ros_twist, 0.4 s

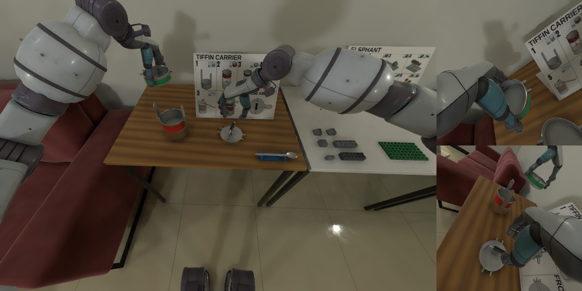R 703 -37 134, 0 0 -100, 32 95 0, 51, tips 21 23 153, 30 94 154, 6 94 154. L 824 296 239, 0 0 -100, -100 4 0, 108, tips 21 9 153, 29 -123 155, 6 -117 155. Base. Head 3 54. Camera 227 4 560, 59 3 -81, 5 -100 0

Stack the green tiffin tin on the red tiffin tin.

right_twist: {linear: {x: 0.000, y: 0.000, z: 0.000}, angular: {x: 0.00, y: 0.00, z: 0.00}}
right_gripper: {position: 0.051}
right_thumb: {thumb_x: 0.000, thumb_y: 0.000, thumb_z: 0.000}
right_index: {index_x: 0.000, index_y: 0.000, index_z: 0.000}
right_middle: {middle_x: 0.000, middle_y: 0.000, middle_z: 0.000}
left_twist: {linear: {x: -0.121, y: -0.062, z: -0.002}, angular: {x: 0.02, y: 0.00, z: -0.04}}
left_gripper: {position: 0.093}
left_thumb: {thumb_x: 0.000, thumb_y: 0.000, thumb_z: 0.000}
left_index: {index_x: 0.000, index_y: 0.000, index_z: 0.000}
left_middle: {middle_x: 0.000, middle_y: 0.000, middle_z: 0.000}
cmd_vel: {linear: {x: 0.000, y: 0.000}, angular: {z: 0.000}}
head: {pan: 0.00, tilt: 0.00}
